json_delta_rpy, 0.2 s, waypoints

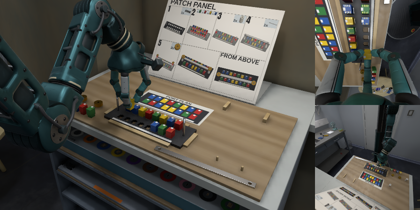R 475 -145 89, 0 0 -100, -53 85 0, 16, tips 0 -18 152, 16 9 151, -11 6 150. Base. Camera -178 -289 464, 86 9 -51, 10 -99 0

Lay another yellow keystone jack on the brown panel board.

{"arm": {"position": {"x": 19.4, "y": 51.3, "z": 0.9}, "rotation": {"roll": 0.2, "pitch": 0.2, "yaw": 0.0}, "grip": 0.00, "thumb": {"thumb_x": 0.0, "thumb_y": 10.0, "thumb_z": -5.0}, "index": {"index_x": -11.1, "index_y": -9.1, "index_z": -7.0}, "middle": {"middle_x": 5.1, "middle_y": -3.0, "middle_z": -3.0}}}
